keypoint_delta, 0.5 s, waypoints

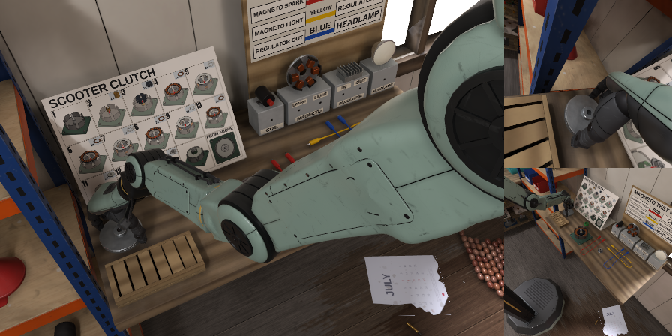R -359 838 618, 0 100 0, -94 0 34, 64, tips 19 -1 149, 20 113 150, 8 52 87, -13 48 77. Camera 856, -4 72 69, 100 6 0

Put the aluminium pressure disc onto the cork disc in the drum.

R500497500485501505515501494t501526501i501474501m500500492r500501494
